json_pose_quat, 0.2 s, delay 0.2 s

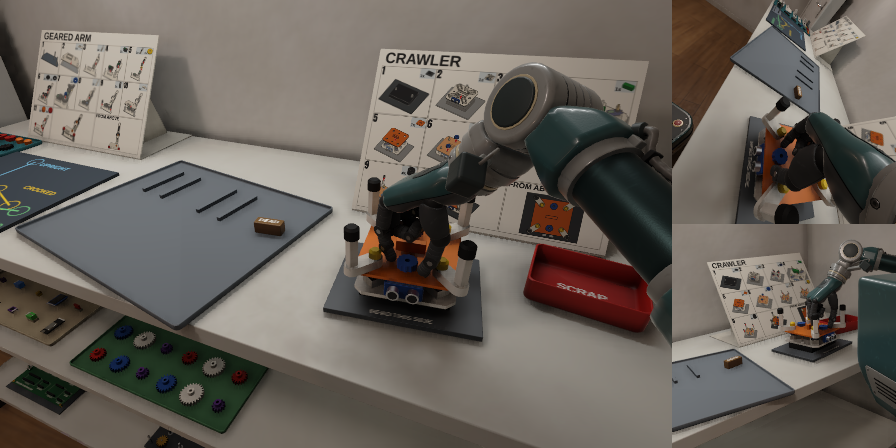R 518 -21 80, 0 0 -100, -6 100 0, 18, tips 15 24 124, 15 70 126, 6 43 73, -10 41 65, -21 39 59. Camera 171 -230 377, 62 59 -53, 68 -73 -1
{"arm": {"position": [0.518, -0.021, 0.080], "rotation": [0.002, 0.031, -1.000, -0.001], "gripper": 0.018, "thumb": [0.015, 0.024, 0.124], "index": [0.015, 0.070, 0.126], "middle": [0.006, 0.043, 0.073], "ring": [-0.010, 0.041, 0.065], "little": [-0.021, 0.039, 0.059]}}

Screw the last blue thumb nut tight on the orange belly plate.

{"arm": {"position": [0.518, -0.021, 0.081], "rotation": [0.000, 0.012, -1.000, 0.000], "gripper": 0.010, "thumb": [0.015, 0.028, 0.124], "index": [0.015, 0.064, 0.126], "middle": [0.006, 0.043, 0.074], "ring": [-0.010, 0.041, 0.066]}}
